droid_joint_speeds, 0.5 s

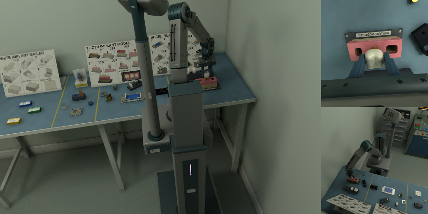R joints 7 28 -31 119 23 38 -54, 424 -229 113, 0 0 -100, -2 100 0, 39. Torso joints 580. Base. Camera -993 124 1032, 78 -1 -63, -9 -99 -10

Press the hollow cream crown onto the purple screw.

[0.06, 0.08, 0.07, 0.02, 0.07, -0.09, -0.06, 0.73, 0.000, 0.000, 0.000, 0.000]
